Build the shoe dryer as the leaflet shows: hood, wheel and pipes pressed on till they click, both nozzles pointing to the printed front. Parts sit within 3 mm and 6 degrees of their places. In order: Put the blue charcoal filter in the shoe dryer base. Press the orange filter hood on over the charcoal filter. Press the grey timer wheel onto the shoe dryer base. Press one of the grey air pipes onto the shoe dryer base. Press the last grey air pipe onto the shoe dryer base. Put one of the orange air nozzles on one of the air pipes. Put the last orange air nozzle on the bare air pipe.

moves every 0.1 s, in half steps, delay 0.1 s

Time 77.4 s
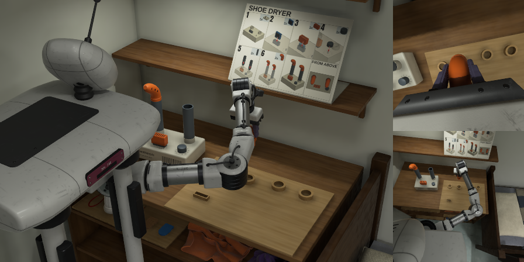C530 R545754691517595526586498449042e525725589

R421460560
R421460560e491470567
R421460560500498502500e487466567
R421460560e483464568
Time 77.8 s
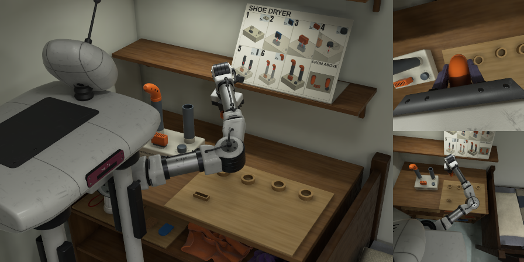C530 R528745704516596525586498450042e524718603

R422460558498498502500e478466571
R422462558498498500500e474466571
R424464558
R428468555500498500500
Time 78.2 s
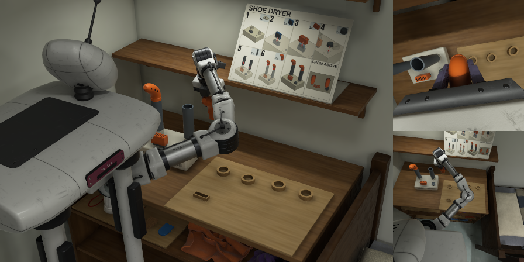C530 R511737716515596524587499451042e519711618

R430472553500498502500
R433480552498498502500e466480559
R438488547e467482553
R449504538e475496541
